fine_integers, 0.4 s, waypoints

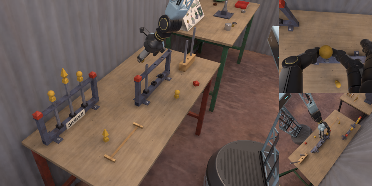R 782 -45 269, 51 -22 -83, -33 -94 4, 15, tips 0 -21 175, 30 95 176, 0 17 178, -30 95 176. Base. Camera 519 1135 964, 18 -77 -61, -97 -23 0
78196,-4532,26947,28449,-4694,8417,1496,0,-2118,17538,3034,9543,17575,0,1708,17751,-3034,9470,17624,0,0,0

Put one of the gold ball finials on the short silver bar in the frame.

77516,-5514,26830,28471,-4726,8378,59,0,-674,16974,3034,9550,17569,0,-385,16858,-3034,9443,17635,8,0,0
